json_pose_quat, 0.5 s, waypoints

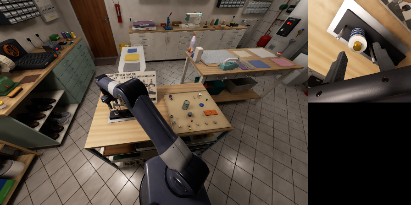R 562 374 151, 0 0 -100, 81 -58 0, 50. Base. Head -8 49. Camera 19 144 754, 65 -10 -75, -15 -99 0
{"arm": {"position": [0.562, 0.374, 0.151], "rotation": [0.001, -0.889, -0.458, 0.000], "gripper": 0.050}, "base": [0.000, 0.000, 0.000], "head": [-0.146, 0.850]}

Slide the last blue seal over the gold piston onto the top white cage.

{"arm": {"position": [0.563, 0.253, 0.177], "rotation": [0.003, -0.903, -0.429, 0.003]}, "head": [-0.148, 0.850]}
